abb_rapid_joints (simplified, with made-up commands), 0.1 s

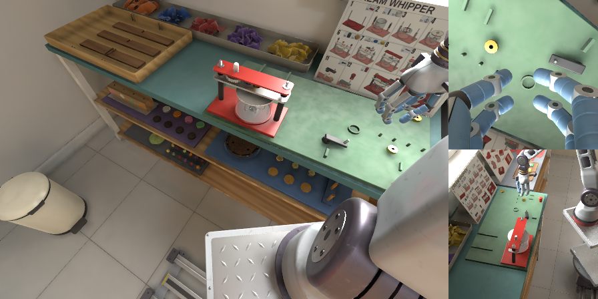R joints 41 16 122 1 42 -131, 631 -286 147, 0 1 -100, 1 100 1, 24, tips 18 -20 147, 18 20 147, -18 20 147, -18 -20 147. Torso joints 355. Head -5 56. Camera 301 184 534, 55 -5 -83, -9 -100 0
MoveAbsJ [41.2,16.1,122.0,0.6,41.9,-130.7], v10, fine, tool0;
g_MoveTo 23.8;
Set_thumb [18.5,-20.0,146.8];
Set_index [18.4,19.8,146.7];
Set_middle [-18.4,19.9,146.6];
Set_ring [-18.4,-20.4,146.9];
Set_torso [355.0];
Set_head [-4.9,56.5];

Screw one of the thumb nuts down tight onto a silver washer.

MoveAbsJ [46.4,20.0,121.6,-0.2,38.4,-135.9], v400, fine, tool0;
g_MoveTo 23.9;
Set_index [18.4,19.7,146.8];
Set_middle [-18.4,20.4,146.7];
Set_ring [-18.4,-20.3,146.9];
